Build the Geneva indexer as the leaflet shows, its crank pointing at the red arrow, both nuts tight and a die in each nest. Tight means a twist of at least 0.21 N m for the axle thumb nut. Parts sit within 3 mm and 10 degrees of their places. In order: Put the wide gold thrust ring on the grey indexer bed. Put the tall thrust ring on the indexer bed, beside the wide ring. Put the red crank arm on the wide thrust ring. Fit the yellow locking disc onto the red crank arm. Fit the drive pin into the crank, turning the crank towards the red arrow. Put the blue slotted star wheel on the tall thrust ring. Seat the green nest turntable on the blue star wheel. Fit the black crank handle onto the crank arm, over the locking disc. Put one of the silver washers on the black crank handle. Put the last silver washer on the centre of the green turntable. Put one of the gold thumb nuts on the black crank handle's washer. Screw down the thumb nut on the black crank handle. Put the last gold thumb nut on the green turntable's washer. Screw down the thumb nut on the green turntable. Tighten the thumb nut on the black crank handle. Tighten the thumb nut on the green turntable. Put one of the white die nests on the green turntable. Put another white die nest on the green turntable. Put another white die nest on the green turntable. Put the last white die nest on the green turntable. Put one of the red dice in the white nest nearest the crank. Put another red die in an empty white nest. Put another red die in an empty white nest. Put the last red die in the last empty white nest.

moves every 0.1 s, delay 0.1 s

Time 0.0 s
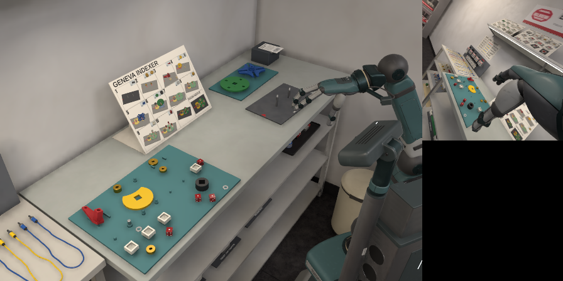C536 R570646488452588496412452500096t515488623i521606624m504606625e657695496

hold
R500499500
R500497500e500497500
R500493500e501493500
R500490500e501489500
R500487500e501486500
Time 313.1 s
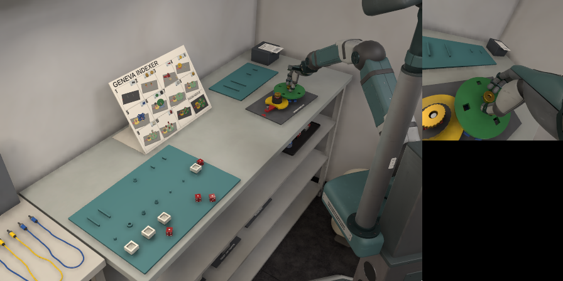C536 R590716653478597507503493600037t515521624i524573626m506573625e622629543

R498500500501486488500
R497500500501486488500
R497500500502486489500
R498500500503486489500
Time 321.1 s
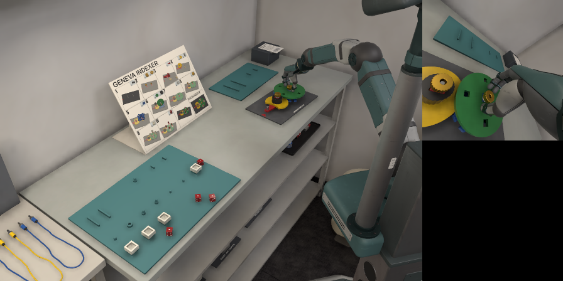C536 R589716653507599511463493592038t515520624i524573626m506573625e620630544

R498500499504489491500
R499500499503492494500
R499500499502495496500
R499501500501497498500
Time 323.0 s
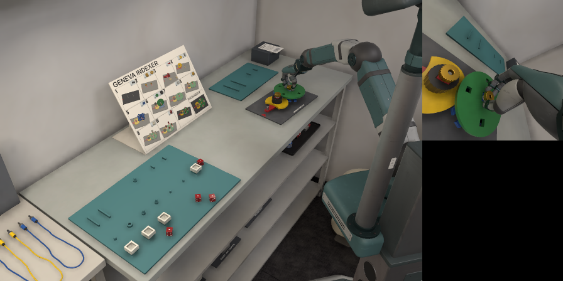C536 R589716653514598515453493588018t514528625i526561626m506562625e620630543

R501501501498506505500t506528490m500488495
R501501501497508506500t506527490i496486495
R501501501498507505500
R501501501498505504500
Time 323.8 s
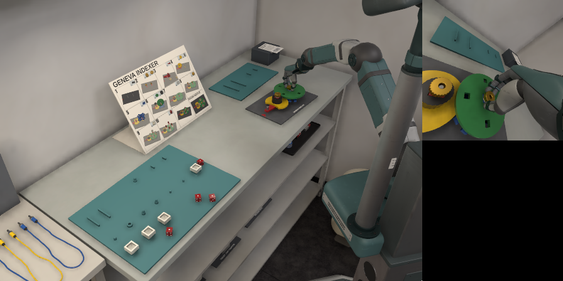C536 R589716653501600508470493595019t511528624i525560626m507563625e620631544

R502502501499506505500t511526491m498488495
R503502501498508506500t512525492
R503503501498507505500
R502502500499506504500
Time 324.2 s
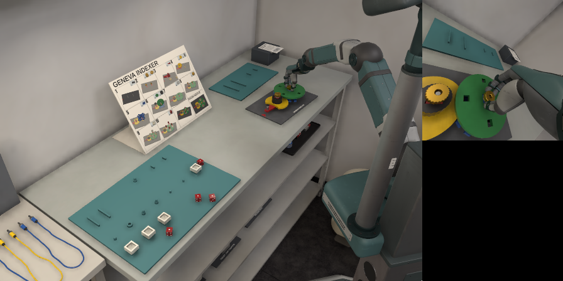C536 R589716653495600506479493598018t510528624i525561626m506562625e621631544

R501502500499507505500t514525492i496486495m500490496
R502502500499508507500
R502502500499507506500
R502502500500505504500t508526490i497486494
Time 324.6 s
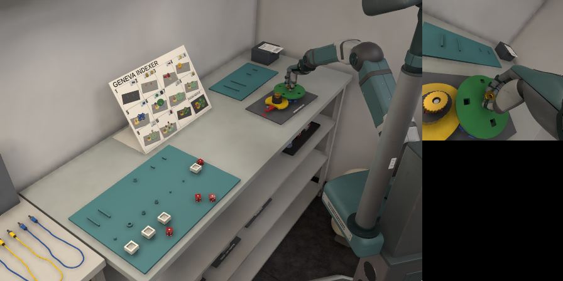C536 R589716653488599506489493599019t517528625i525560626m506563625e621630544

R503502500500506505500
R503502500499508507500
R503502500499507506500t507528490i496485494m499487495
R502501500500506505500t507530489i496484494m499486494
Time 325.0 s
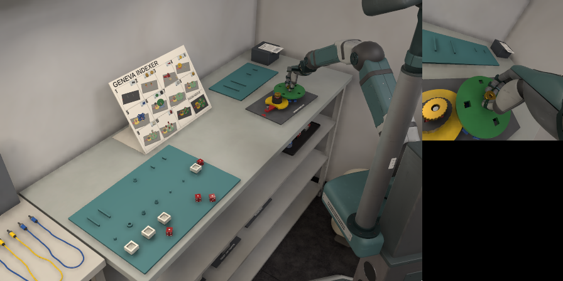C536 R589717653481598506499493600018t517528624i525560626m506563625e622630544

R503501500500507506500t507531488m499485493
R504501500500508507500t501527489
R504501500500507506500t499527490i496486494
R504501500500505504500
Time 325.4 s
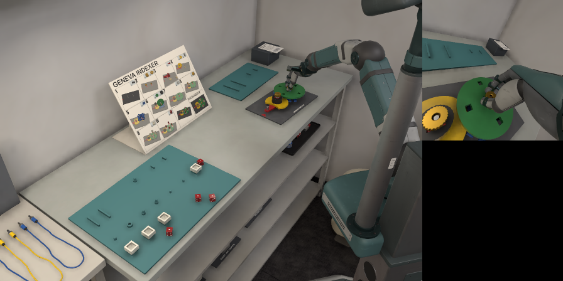C536 R589717653474596509508493599015t521530624i525558625m505563624e622629543

Rt500526490m500486495
Rt500526490i497487495
hold
Rt499525491i497488495
hold
R504500500
R504498500t499518494i498491497m500490497
Rt500506498i500497499m500496499
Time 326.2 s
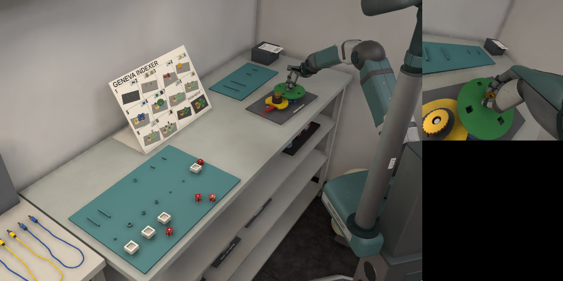C536 R589717653471595510511493599016t519530624i524559625m505563625e622628543

Rt500499500i500501500m500501500
Rt500497500i500503500m500503500
Rt500496500i500504500m500505500
Rt497492499i500512499m500511500
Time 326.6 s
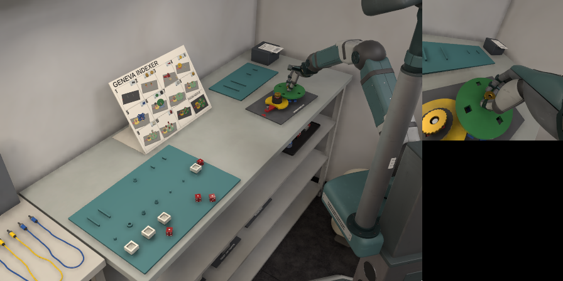C536 R589716653471595510512493599023t520526625i525563626m505565625e622628543

R500499499t496492499i500513498m501506500
Rt496496500i499509499
Rt498500500i499502500m501500500
hold
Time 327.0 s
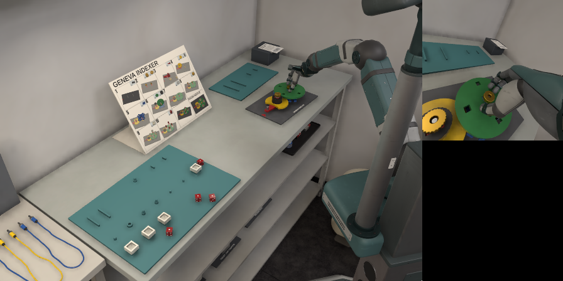C536 R590716653471595510512493599039t516520624i524574625m506573625e623628543

hold
hold
Ri500499500
Rt499500500
R502500501
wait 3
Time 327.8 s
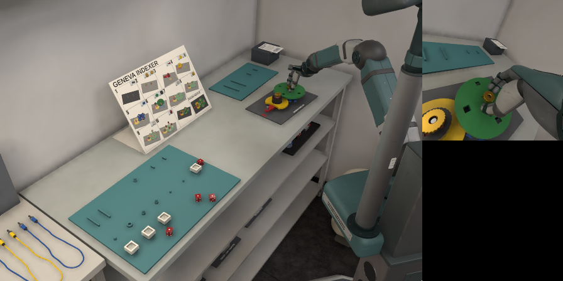C536 R590716653471595510512493599038t515520624i524573625m506573625e623628543

R500500500500497497500
R499500500500494494500
R498500501500490491500
R498499501500487489500
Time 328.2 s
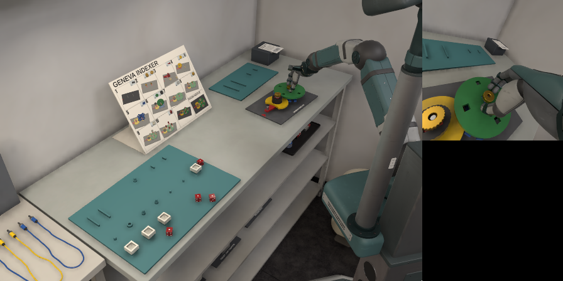C536 R590716653475596508507493600038t515520624i524573625m506573625e622628543

R498499500501486488500
R497500500501486488500
R497500500501486489500
R498500500502486489500
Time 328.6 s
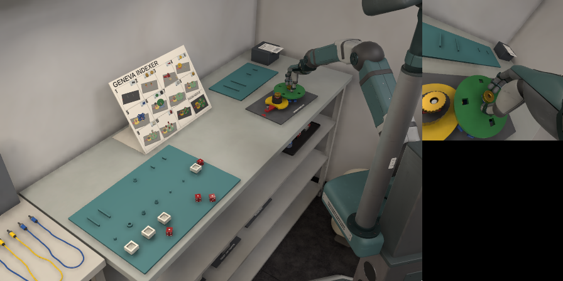C536 R590716653488599506489493599038t515520624i524573625m506573625e621630544

R498499499503486489500
R498499499504486489500
R498500499505486489500
R498500499505486490500
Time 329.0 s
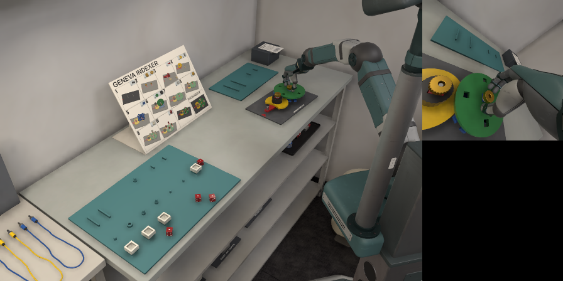C536 R589716653505599509465493593038t515520624i524573625m506573625e620630544

R498500499504489491500
R499500499503492494500
R500501499502495496500
R500500499501497498500
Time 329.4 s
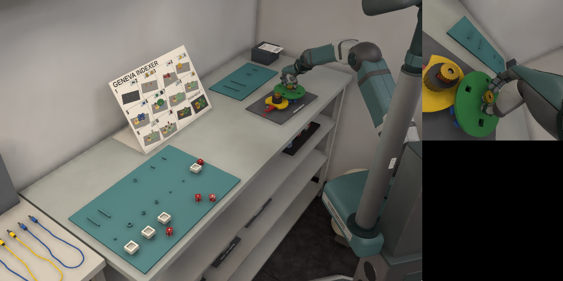C536 R589716653516597517449493586038t515520624i524573625m506573625e620630543

hold
hold
Rt500505500i500495500m500495500
Rt500511500i500489500m500489500
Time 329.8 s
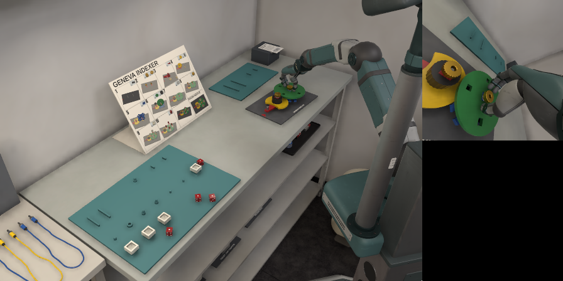C536 R589716653517597519447493584037t515520624i524572625m506573625e620630543

Rt500511500i500489500m500488500
Rt500510500i500490500m500493500
Rt500500499i500499500m500500499
Rt501511496i499495498m500495497
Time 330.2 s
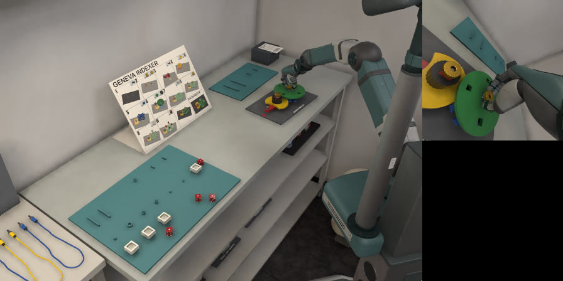C536 R589716653517597519447493585022t515527625i524564626m506563626e620630543

Rt503523492i498490496m499490495
Rt504531488i497485494m499486494
hold
R500500501498504503500i498485495
R501500502497507506500
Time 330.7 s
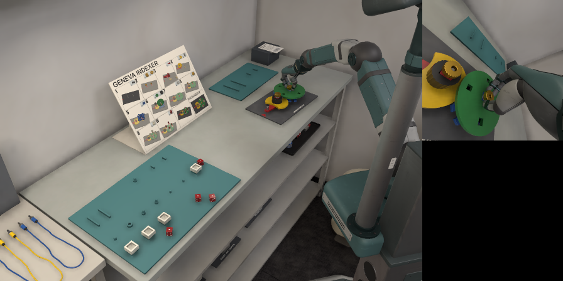C536 R589716653517597519447493585019t514529624i523563625m506562625e620630543

R501500502497507505500
R501501501498505504500
R501501501498506505500
R502501501498508506500
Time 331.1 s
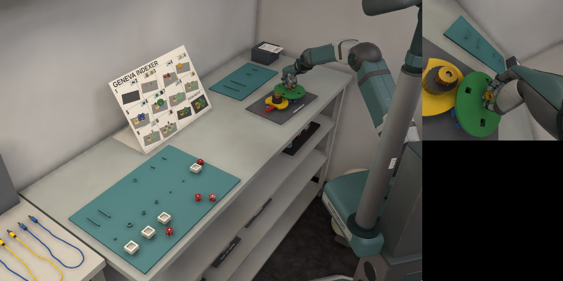C536 R589716653512598513455493589019t513529624i525562625m506562624e620630544

R502501501498507505500
R501501501498505504500t508530488m500486494
R501502501498506504500
R502502501498508506500
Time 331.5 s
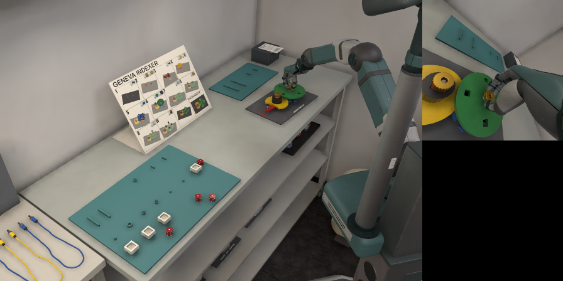C536 R589716653506599510464493593018t512529624i525562625m506562624e620631544

R501502501498507505500
R501502501499505504500t510529489i496485495m499487495
R501502501499506505500
R501502501498508506500
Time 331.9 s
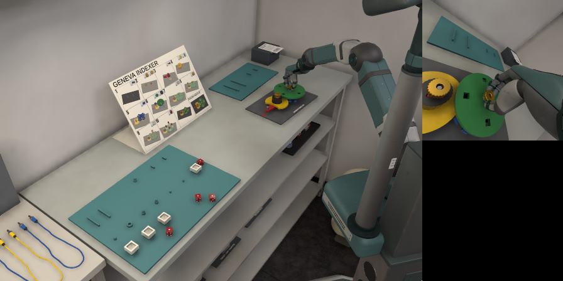C536 R589716653500600507473493596018t511529623i525562625m506562624e621631544

R501502501498507505500
R501502501499505504500t512529488i497485494
R501502501500506505500
R501502501499508507500t514529489
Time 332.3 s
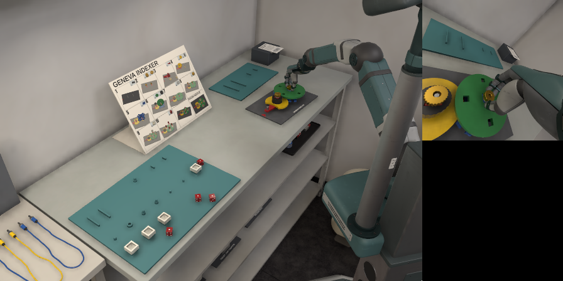C536 R589716653494600505482494598018t510530623i524562625m506562625e621630544

R501502501499507506500
R501502501499506504500
R501502500500507505500t516530488i497485494
R502503500500508507500
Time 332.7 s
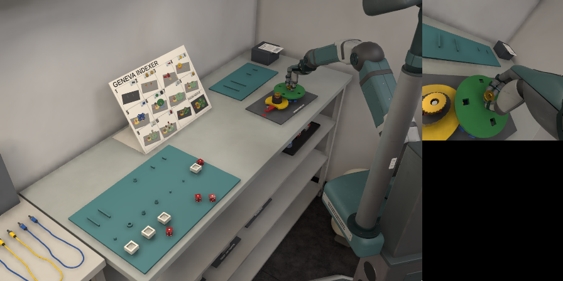C536 R590716653487599505492494599017t509530623i524562625m506561625e622630544

R501503501500507506500
R501503501500506505500
R501503500500507506500t518530488i497484493
R501503500500508507500
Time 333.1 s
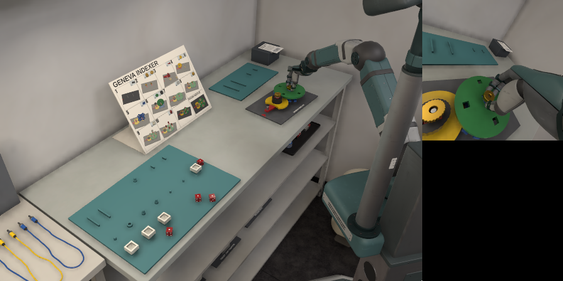C536 R590716653479598507501493600017t509530623i524563625m506562625e622629543

R501503500500507507500
R500503500501505505500t520530488i496483494m499487494
R501502501
R502502501
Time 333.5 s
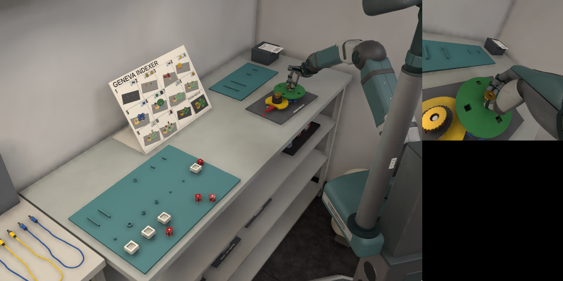C536 R589717653472596510510493599019t514529624i524562625m506563625e622628543

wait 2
R502500501
R502499501t511523492i498488495m500489496
Rt504508498i499496499m500496499
R502499501t500499500i500501500m500501500
Rt500497500i500503500m500503500
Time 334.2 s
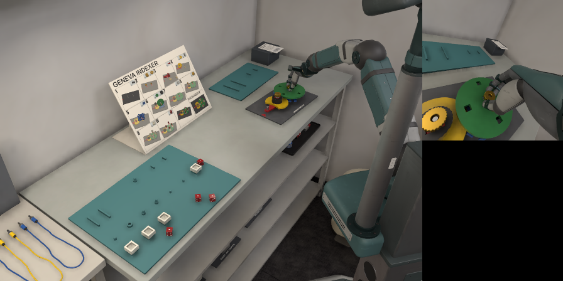C536 R589716653472595510511493599020t514528624i524563625m505563625e622628543

Rt501496500i500505500m500505500
Rt502493500i500510500m500510500
Ri500508500m501507500
Rt501497500i500504500
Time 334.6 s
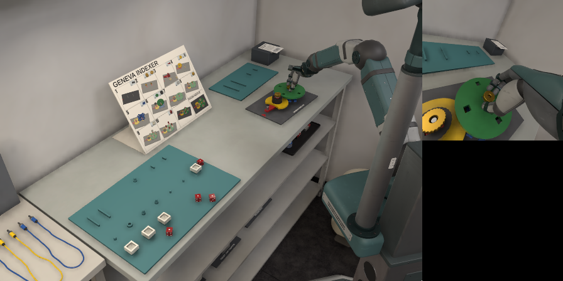C536 R590716653472595510511493599031t514523624i524569626m505569625e623628543

hold
R500500500
hold
Rt500501500
hold
R500498500t500499500i500501500m500502500
R500487500
R500476500
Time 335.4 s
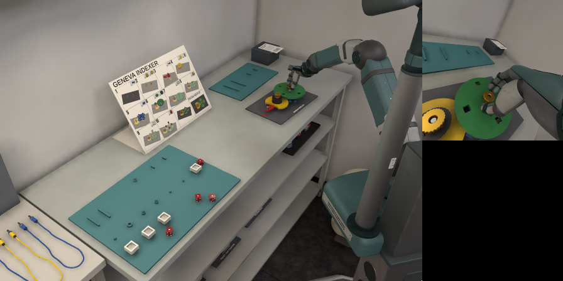C536 R590716653471595510512493599038t515521624i524573626m506573625e623628543

R501478500
R500486500
R500494500499500500500
hold
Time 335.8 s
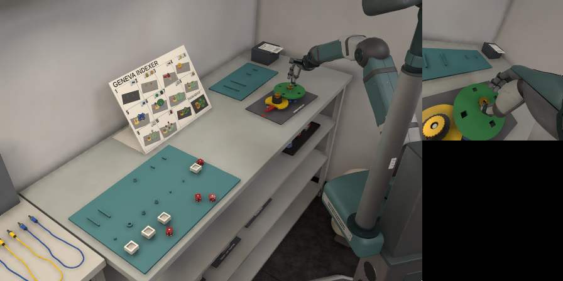C536 R590708653471595510512493599040t515520624i524574626m506575625e623625540

hold
hold
hold
R497500497501497498500
R494500494501493495500
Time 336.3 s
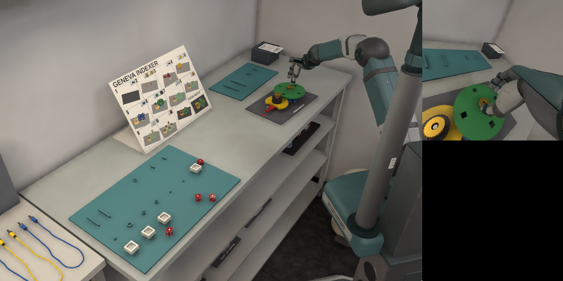C536 R590707653472595510512493599040t515520624i524574626m506575625e623625540

R490500491502490492500
R488501489502488491500
R487501488502486490500
R487500487502486490500
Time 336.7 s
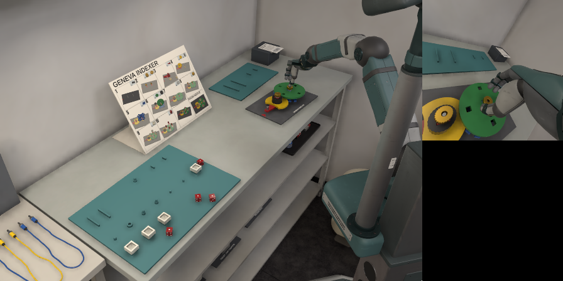C536 R587708649480598509497490600040t515520624i524574626m506575625e622623539

R487500487503486490500
R487501487503486490500
R487501488503486490500
R487501487502486490500
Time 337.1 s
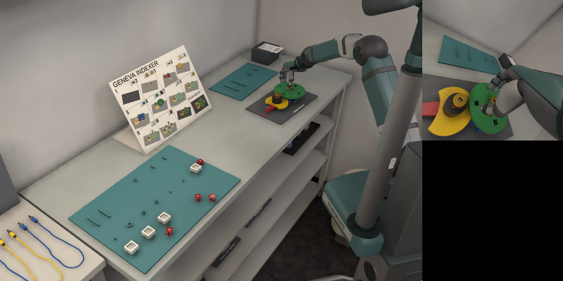C536 R582708644493599510475488596040t515520624i524574626m506575625e620621536

R487501487503486490500
R487501487503486490500
R487501487503486490500
R487501487503486491500
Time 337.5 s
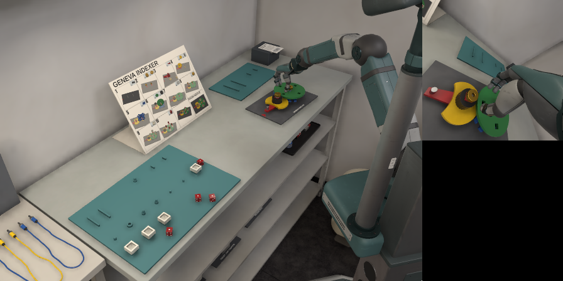C536 R577709639505599514454490588040t515520624i524574626m506575625e618620534

R489501489502489493500
R492500492502492495500
R495500495501495497500
R497500497500497498500
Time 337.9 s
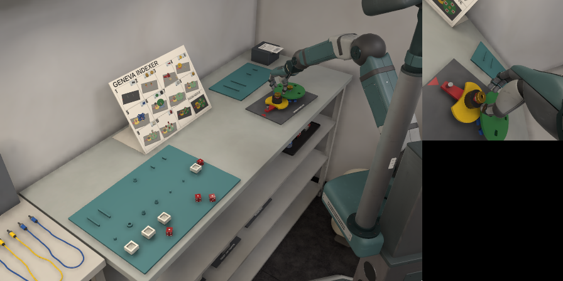C536 R573709635513597519440492580040t515520624i524574626m506575625e616618531

hold
hold
hold
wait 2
R500508500t500503500i500498500m500499500
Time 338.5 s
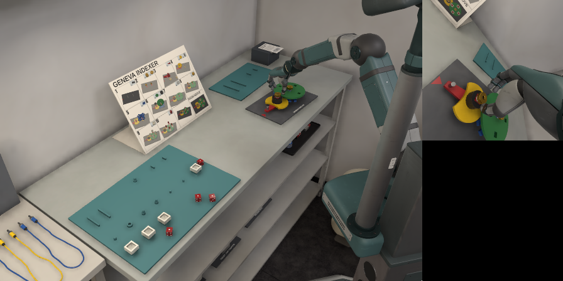C536 R572709634515597520437494578040t515520624i524574626m506575625e616618531

R500515500t500507499i500496499m500497499
R500515500t500502500i500498500m500499500
R500509500t500499500i500501500m500499500
R500504500t500497501m500500501
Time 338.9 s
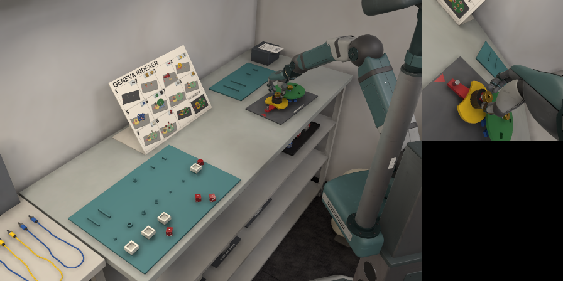C536 R572713634515597520437494578033t515524624i524571625m506573624e615620533

R500501500
hold
Rt500506500i500494500m500494500
Rt500513500i500488500m500488500
Ri500488500m500488500
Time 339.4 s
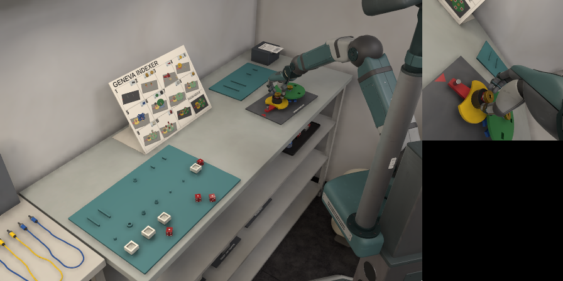C536 R572714634515597520437493578035t515522625i524572625m506572625e615620533

Rt500502499i500499499m500499499
Rt501511496i499497498m500498497
Rt502523491i498492496m500493495
Rt503529489i498488496m500489495
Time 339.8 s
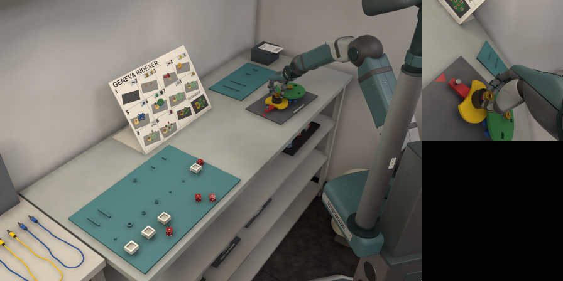C536 R572715634515597520437494578022t515527624i524565625m506565625e615620533

R500499501499503503500i498488496
R500499502497507505500t503528489i498486496m499488495
R500499502497507505500
R500499502498505504500t504528489
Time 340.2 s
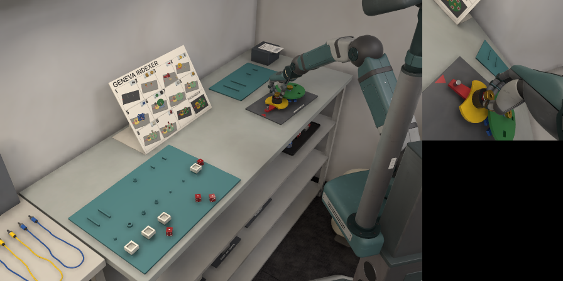C536 R572715634512598517441493581019t514530624i524564625m506564624e615620533

R501500502497506504500t505529489
R501500502496508505500
R501500502497507505500
R501500502499505504500
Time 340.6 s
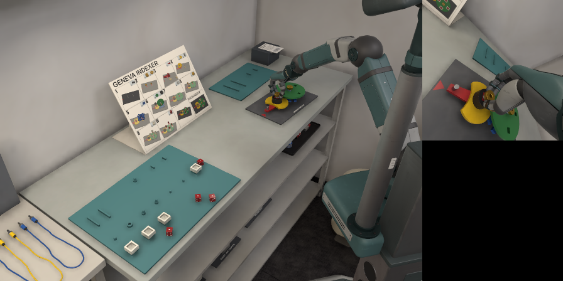C536 R572715634508599512449494586019t513530624i524563625m506564624e615621534

R501501502498506505500
R502501502497508506500
R502501502498507505500t507529489m500489496
R501501502499505504500
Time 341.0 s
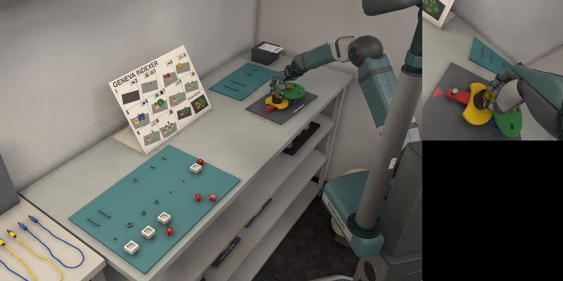C536 R572715634502600508458493590019t513530624i524563625m506563624e615621534

R501501502498506505500
R502501502498508506500
R502501502498507505500
R501501502498505504500t508529488
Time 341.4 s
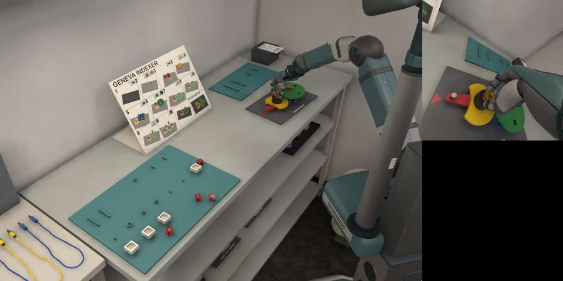C536 R572715634496600506467493594019t513529624i524563625m506563624e616621534

R501501502498507505500
R502501501499508507500
R501501501499507506500
R501501502499505504500
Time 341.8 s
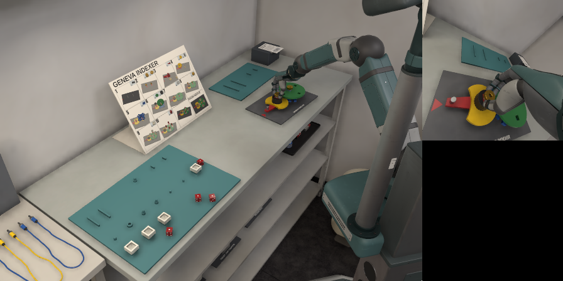C536 R573715634489599504476493597019t514530624i524564625m506563624e616620534

R501501502499507505500
R502501501499508507500
R502501502499507506500
R501501502500506505500t509529488i497486494
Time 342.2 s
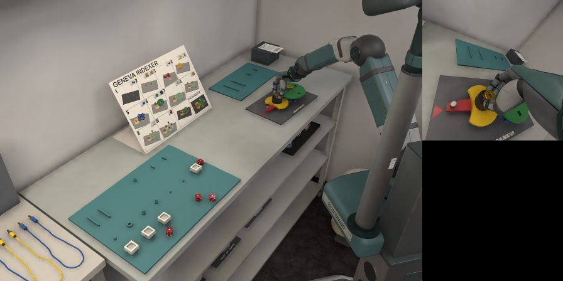C536 R573715634482598504485493599019t513530624i524564625m506564624e617620534

R502501501500507506500
R502501501500508508500
R502501501499507507500
R502501502500505504500
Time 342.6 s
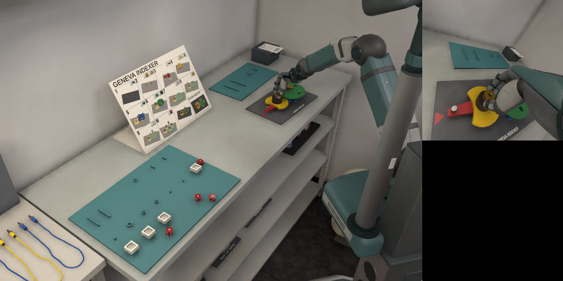C536 R573715634474596505495493600019t513530624i524564625m506564624e617619533

R501501502500503502500
hold
R501501502500501501500
hold
